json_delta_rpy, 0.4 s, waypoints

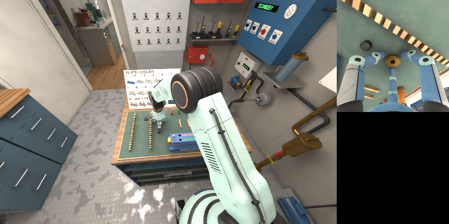R 517 230 27, 0 0 -100, 100 2 0, 43, tips 0 -30 147, 25 14 147, -25 14 147. Base. Head -5 49. Camera 46 204 680, 66 -5 -75, -8 -100 0

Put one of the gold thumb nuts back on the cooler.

{"arm": {"position": {"x": -0.1, "y": -0.1, "z": -1.6}, "rotation": {"roll": 0.0, "pitch": 0.1, "yaw": 0.0}, "grip": 0.20, "thumb": {"thumb_x": 0.0, "thumb_y": 8.9, "thumb_z": 0.0}, "index": {"index_x": -6.5, "index_y": -3.9, "index_z": 0.1}, "middle": {"middle_x": 6.5, "middle_y": -4.0, "middle_z": 0.1}}, "base": {"forward": 0.0, "left": -0.1, "turn_left": 0.0}}
